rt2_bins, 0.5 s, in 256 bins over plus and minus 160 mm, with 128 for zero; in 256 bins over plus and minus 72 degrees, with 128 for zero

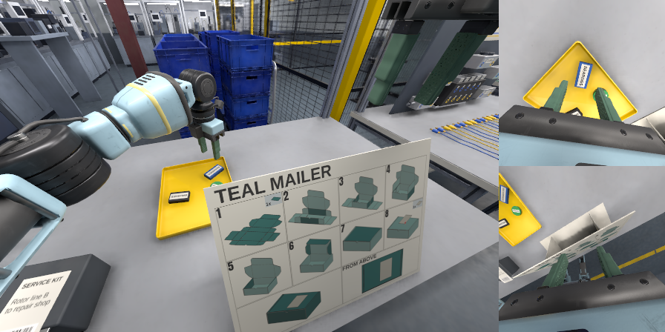R 451 -202 359, 0 0 -100, 1 -100 0, 55. L 674 131 98, 0 0 -100, -61 -79 0, 52. Base. Head 0 41. Camera 224 0 432, 75 0 -66, 0 -100 0

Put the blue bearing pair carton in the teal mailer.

0 128 128 128 128 128 128 128 127 127 98 128 128 128 134 128 128 128 128 128
